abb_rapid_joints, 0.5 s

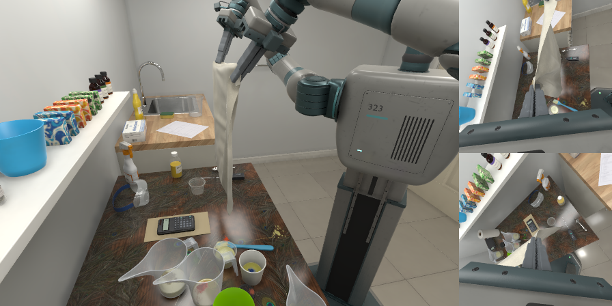R joints 85 143 -33 112 123 -109 75, 63 -623 1395, 45 -10 -89, -89 -3 -45, 2. L joints 115 -20 -65 89 97 -70 -7, 295 -397 1389, -1 -62 -78, -82 45 -35, 2. Torso joints 798. Camera 862 -38 1508, -73 -50 -46, -56 83 0
T_ROB_R: MoveAbsJ [84.7,143.4,-32.6,112.0,123.4,-108.9,75.4], vmax, fine, tool0;
T_ROB_R: g_MoveTo 2.4;
T_ROB_L: MoveAbsJ [115.4,-19.8,-65.0,89.5,96.8,-70.4,-6.5], vmax, fine, tool0;
T_ROB_L: g_MoveTo 2.2;
Set_torso [797.7];

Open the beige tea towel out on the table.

T_ROB_R: MoveAbsJ [84.7,143.4,-32.6,112.0,123.4,-108.8,75.4], vmax, fine, tool0;
T_ROB_L: g_MoveTo 4.8;
